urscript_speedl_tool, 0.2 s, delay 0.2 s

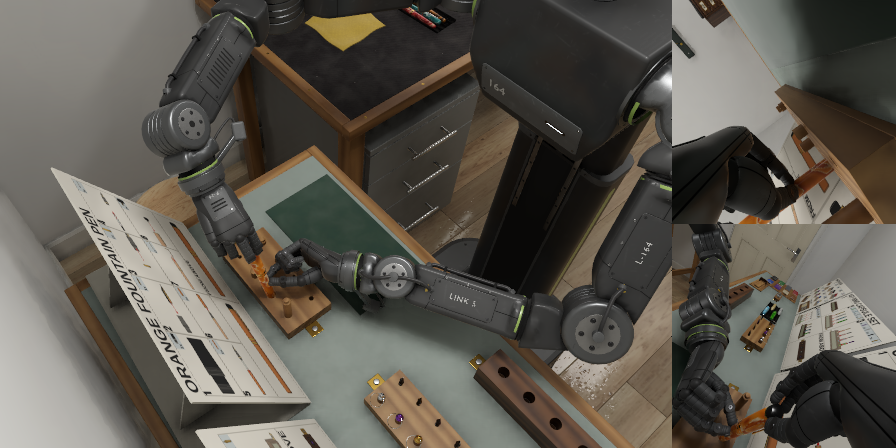R -127 744 490, 13 99 2, 50 -4 -86, 12, tips 13 27 105, 20 52 106, 5 51 106, -8 33 55, -18 33 50. L -98 848 495, -90 15 -40, 41 0 -91, 0, tips 13 -36 103, 14 -48 105, 5 -37 58, -8 -34 52, -18 -34 47. Base. Camera 917, 0 81 58, 100 0 0

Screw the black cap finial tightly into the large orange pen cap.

speedl(in_tool([-0.003, -0.001, 0.001, 0.04, -0.01, 1.28]), a=5) # right
rq_move(255) # right
set_thumb([0.002, 0.000, -0.002]) # right
set_index([0.000, 0.000, 0.000]) # right
set_middle([0.000, 0.000, 0.000]) # right
set_ring([0.000, -0.003, -0.005]) # right
set_little([0.001, 0.000, -0.005]) # right
speedl(in_tool([0.000, -0.002, -0.002, 0.00, 0.00, 0.00]), a=5) # left
rq_move(255) # left
set_thumb([0.000, 0.000, 0.000]) # left
set_index([0.000, 0.000, 0.000]) # left
set_middle([0.000, 0.000, 0.000]) # left
set_ring([0.000, 0.000, 0.000]) # left
set_little([0.000, 0.000, 0.000]) # left
set_base([0.000, 0.000, 0.00])
